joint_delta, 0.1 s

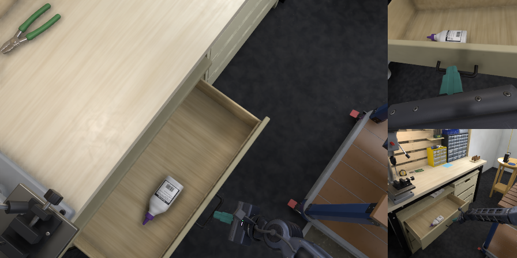R joints -103 85 -49 111 -7 -22 88, 589 489 587, 69 25 -69, 34 -94 0, 0. Camera 664 508 1783, 12 -15 -98, -80 -60 0

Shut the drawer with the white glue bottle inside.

R499508499495509506502500
